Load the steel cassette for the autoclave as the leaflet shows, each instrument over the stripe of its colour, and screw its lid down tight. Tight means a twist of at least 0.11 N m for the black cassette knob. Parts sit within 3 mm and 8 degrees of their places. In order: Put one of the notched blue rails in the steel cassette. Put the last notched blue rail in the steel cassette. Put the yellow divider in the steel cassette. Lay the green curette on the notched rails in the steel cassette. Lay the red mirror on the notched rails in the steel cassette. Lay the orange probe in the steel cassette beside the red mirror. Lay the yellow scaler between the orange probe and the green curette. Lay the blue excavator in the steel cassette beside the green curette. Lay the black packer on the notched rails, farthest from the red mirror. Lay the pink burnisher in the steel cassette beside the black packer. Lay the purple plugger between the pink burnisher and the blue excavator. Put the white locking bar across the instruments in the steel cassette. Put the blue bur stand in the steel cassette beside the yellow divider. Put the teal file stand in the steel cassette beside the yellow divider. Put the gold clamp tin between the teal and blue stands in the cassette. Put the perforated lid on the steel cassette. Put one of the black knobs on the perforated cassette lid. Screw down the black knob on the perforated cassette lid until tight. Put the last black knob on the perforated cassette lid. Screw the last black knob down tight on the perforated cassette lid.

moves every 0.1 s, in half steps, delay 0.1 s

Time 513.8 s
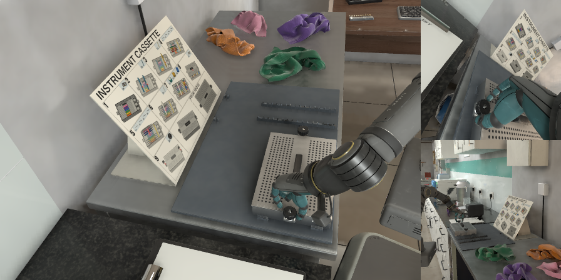C542 R526646358497600499426498567023t513510605i513555605m506536562e609576384

Ri500495500
Ri501495500
Ri501494500
Ri501494500
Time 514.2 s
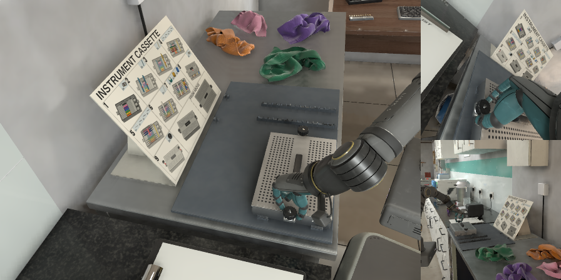C542 R526646358497600499426498567020t513510605i513549606m506536562e609576384

Ri500494500
Rt500504500i500497499
R501500502t500509499i501493497m500500499
Rt501514498i502489495m500500497
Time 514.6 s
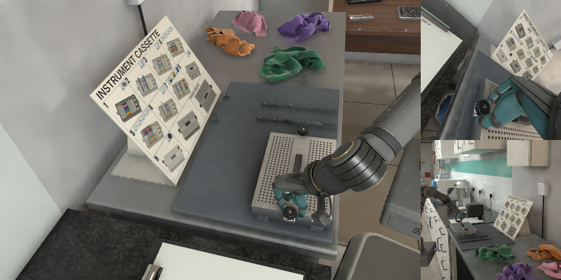C542 R525646358497600499426498568018t513510605i514546606m506536562e609576384

Rt501515498i502488495
Rt501515498i502487495m500500497
Rm500500497
hold
Rm500500497
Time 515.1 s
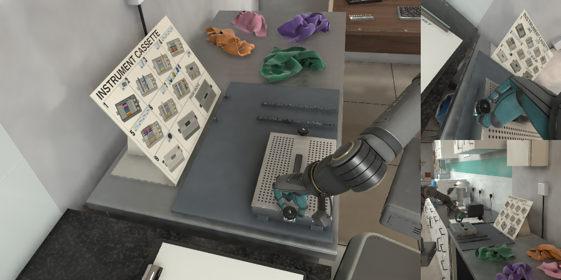C542 R526646358497600499426498567016t513513604i514546606m506537558e609576384

hold
hold
Rm500500498
hold
hold
Rm500501498
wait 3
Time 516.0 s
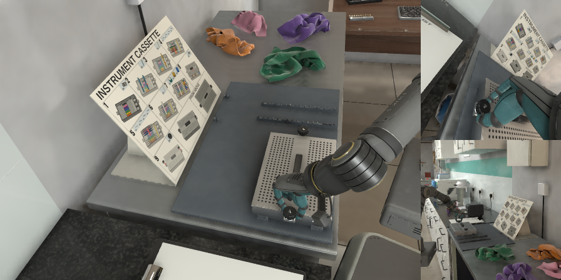C542 R526646358497600499426498567017t513513605i514546606m506538553e609576384

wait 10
R500498503500514500500
R500498503500540500500
R500500503500562500500
R500500503500574500500
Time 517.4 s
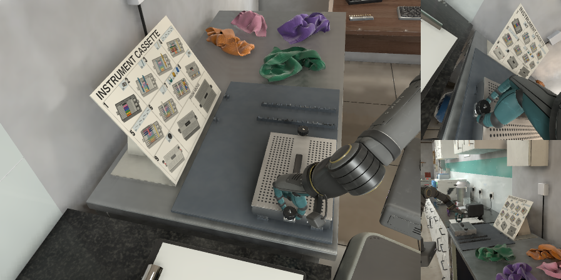C542 R526646358497600500435498576016t511513604i514546605m506538553e608577383

R500498503500578500500
R500498503500580500500t508515498
R501498502500570500500t511515498
R498498501500552500500t513515498
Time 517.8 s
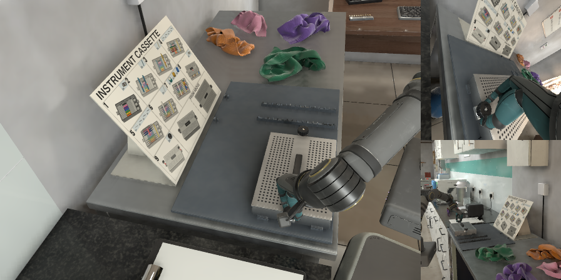C542 R526646358497600501475498597015t505514604i514545605m506538553e600584377

R498498501498536501500t514514498
R498500501500492500500
hold
hold
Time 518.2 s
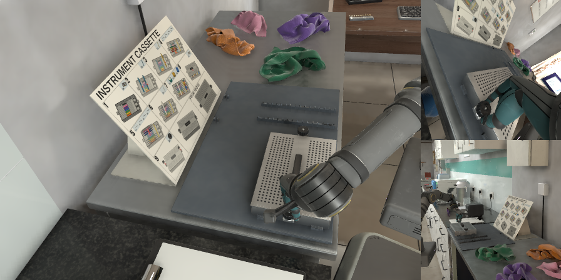C542 R527647358498600502487498599013t505515603i514544605m506538553e596588374

hold
hold
R498500501t509509500i501493498
Rt502502500i500498499
Rt500499500i500501500
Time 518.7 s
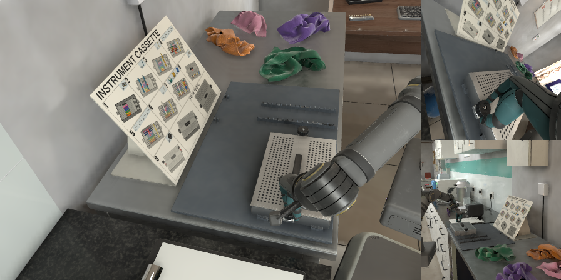C542 R527647358498600502483498599014t506515604i514545605m506538553e598586375

Rt500498500i500501500
Rt501498500i500502500
Rt502497500i500502500
Rt503494500i499510499m500500502
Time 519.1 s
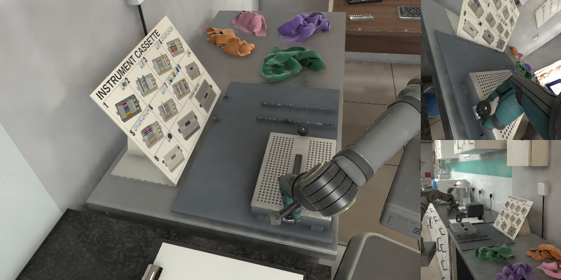C542 R527647358498600502483498599017t505512604i514547605m506538553e598586375

Rt506489500i499523499m500497504
Rt506489501i500530498m500500505
Rt505494501i500518500m500500505
Rt502500500i500505500m500500505
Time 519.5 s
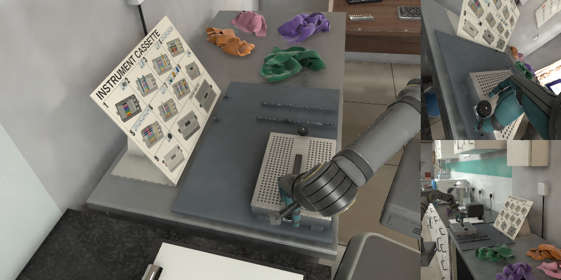C542 R527647358498600502483498599040t511502604i513571604m506536557e598586375

Rt501504500m500500504
Rt501505500i500497501m499500503
Rt501505500
Rm500500501
Rt500502500
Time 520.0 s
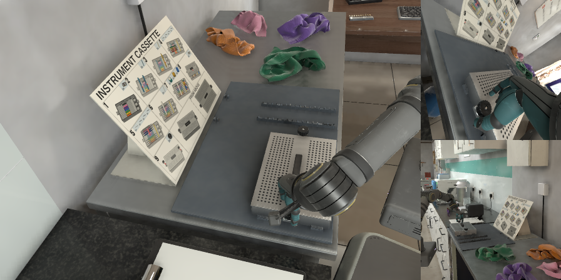C542 R527647358498600502483498599034t513507604i513571606m505537562e598586375

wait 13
R503500503
hold
hold
hold
hold
R498498501
R497498500500498500500
R497498500500496500500
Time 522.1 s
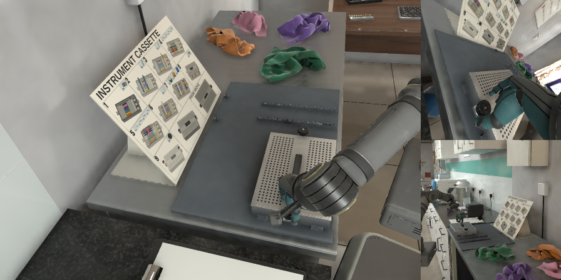C542 R527647358498600502483498599033t513508604i513571606m505537562e598586375

R497500500
hold
R498500501
R498498501
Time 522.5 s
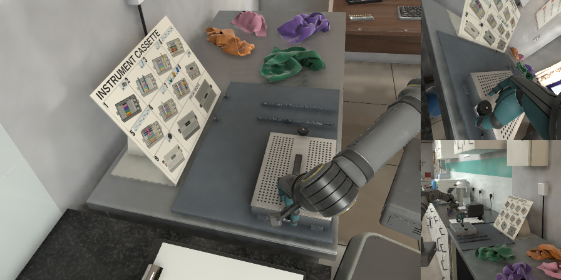C542 R526647358498600502481498598033t513508604i513571606m505537562e598586375

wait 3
Rt500504500i500497500
Rt500505500i500496500
Ri500496500
Rt500504500i500495500
Rt500499500i500495500
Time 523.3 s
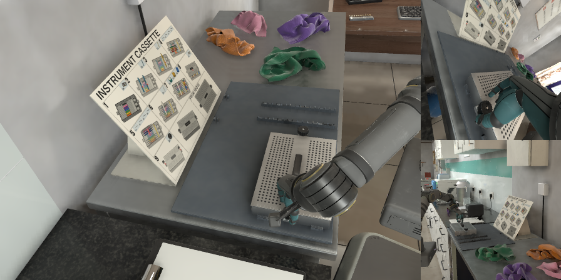C542 R526647358498600502481498598028t513511604i513567606m505537562e598586375

Ri500495500
Ri500494500
R498500501i500494500
Ri500494500
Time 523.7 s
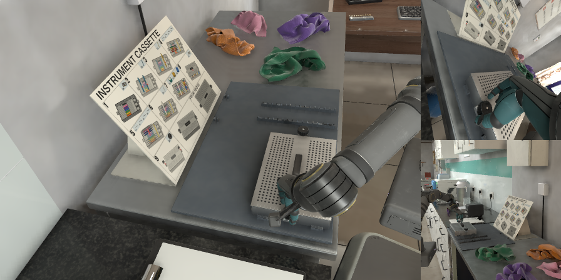C542 R526647358498600502481498598026t513510604i513561606m505536562e598586375

Ri500494500
R501500502i500493500
Ri500493500
Ri501492499
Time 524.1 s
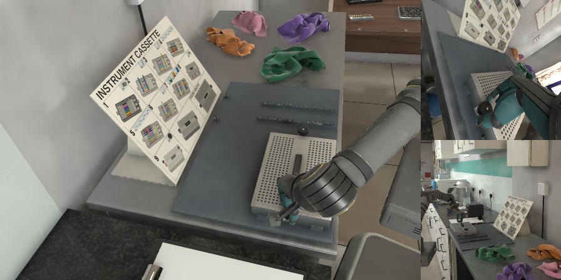C542 R526646358498600502482498598023t513510604i513554606m506537562e597586375

Ri501492499
Ri501493500
Ri500496500
Rt500506500i500497498
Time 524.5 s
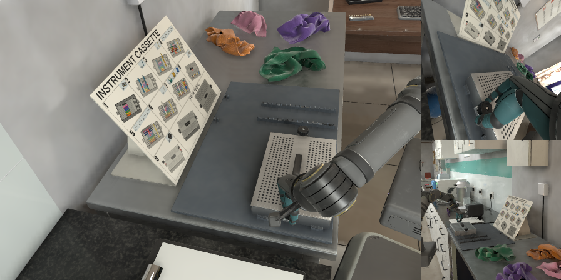C542 R526646358498600502481498598019t513510604i514547606m506537562e597586375

Rt500511499i501492496m500500498
R501498502t501515498i502489494m500500497
R500498503
Rt501515498i503487495m500500497
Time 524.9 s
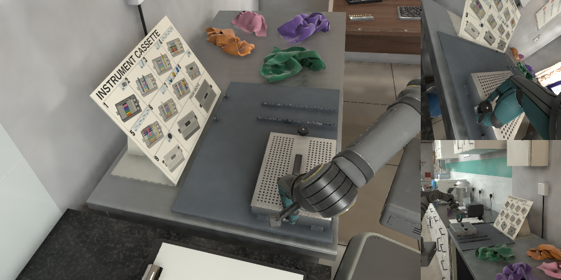C542 R526647358498600502481498598016t513513604i514547605m506537560e597586375

Rm500500497
hold
Rm500500497
hold
R500498503
Rm500500498
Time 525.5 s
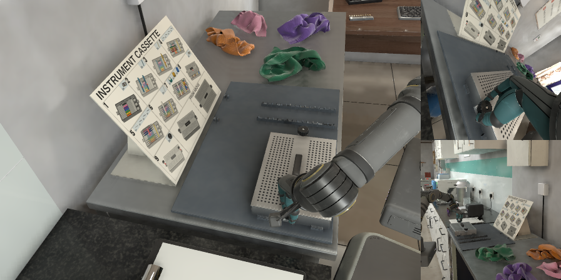C542 R526647358498600502482498598016t514513605i516547606m506537555e598586375

hold
hold
Rm500501499
hold
hold
hold
hold
R501498502
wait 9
R500498503500502500500
R500498503500510500500
R498498501500516500500
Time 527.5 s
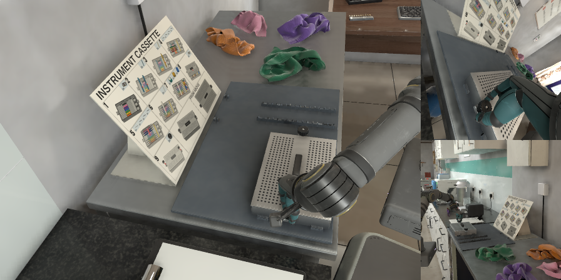C542 R527647358498600502482498598016t514513605i516547606m506538553e598586375

R498498501500522500500
R498498501500524500500
R501498502500524500500
R501498502500524500500
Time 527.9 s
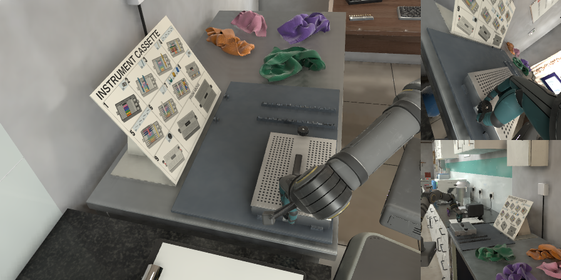C542 R527647358498600502493498600016t512514605i516547606m506538553e595589374

R501498502500524500500
R500498503500524500500t504513498i499486495
R500500503500524500500
R500500503500526500500t506513498
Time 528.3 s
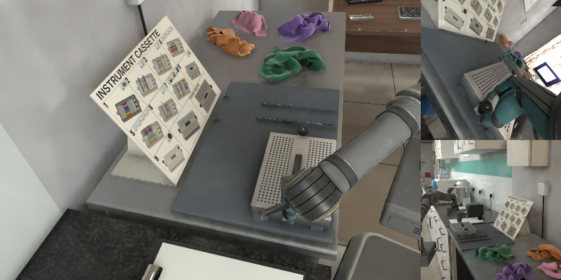C542 R527647357498600502507498600015t510514604i516547606m506538553e593592372

R501500502500526500500
R501498502500494500500t509514498i502487495
R501498502500486500500
hold
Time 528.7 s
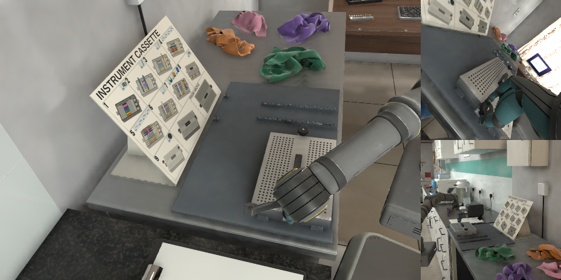C542 R526647358498600503518497598015t507514604i513546606m506538553e591595371

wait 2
Rt506509499i501492497
Rt501502500i500498499
Rt500499500i500501500
Rt500499500i500501500
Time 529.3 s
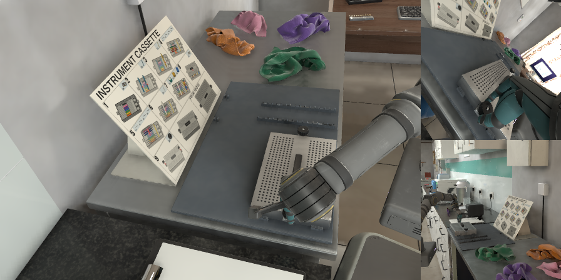C542 R526646358498600503512497599017t509513604i513548606m506538553e592593372

Rt501498500i500502500
Rt501497500i500502500
Rt501494500i499509499m500500502
Rt502491500i499519499m500499504
Rt502490500i499520500
Rt503495500m500498504
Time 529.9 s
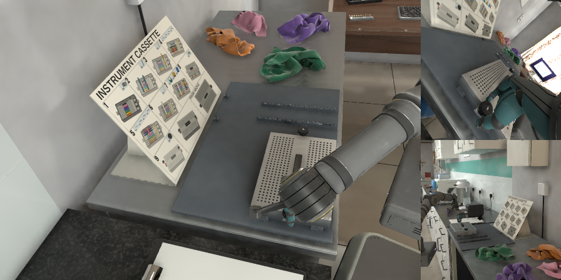C542 R527646357498600503512497599028t510507604i513557605m506537555e592594372

Rt502499500m500500505
Rt501503500m500500505
Rt501504500
Rt500505500
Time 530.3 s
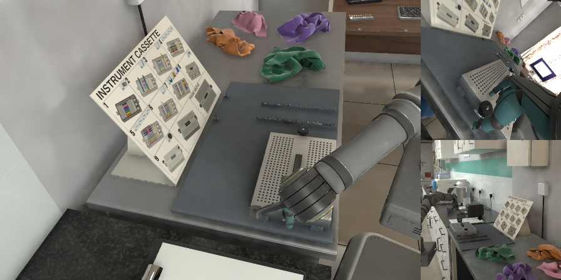C542 R527646357498600503512497599038t512503604i512571606m506536561e592594372

Rt500504500
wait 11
R500496503
R501492502500498500500
R502492499498488501500
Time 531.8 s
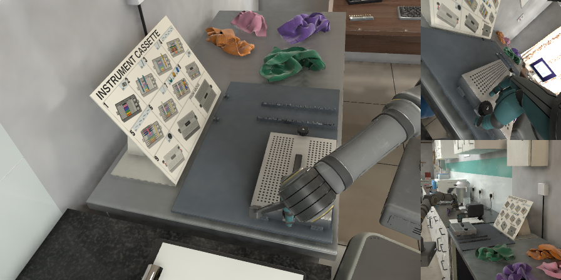C542 R527646358498600503512497599033t513507604i512571606m506536562e592594372

R502494496497476500500
R502496493497468500500
R502496493497466500500
R502498496497462500500
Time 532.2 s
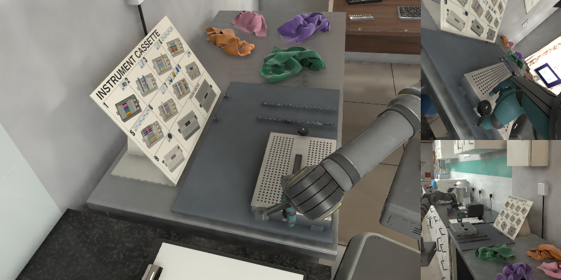C542 R527645357498600502501498600033t513507604i512571606m506536562e594591372

R500498500497460500500t500502500i500499500
R500498503498456501500t500505500i500497500
R498498501500456500500
R500498500500456500500t500505500i500496500
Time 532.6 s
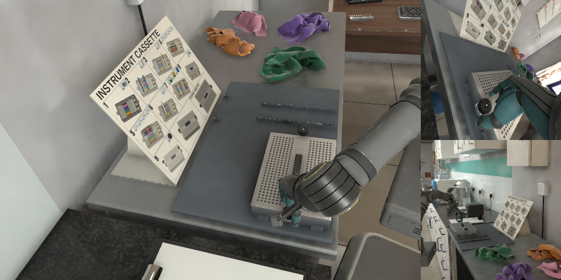C542 R527645356498600500478500598031t513509604i512570606m506536562e599586375

R500498500500456500500i500496500
R500498503498456501500t500504500i501496500
R500498503500456500500t500501500
R500498503500456500500t500503500i501496499
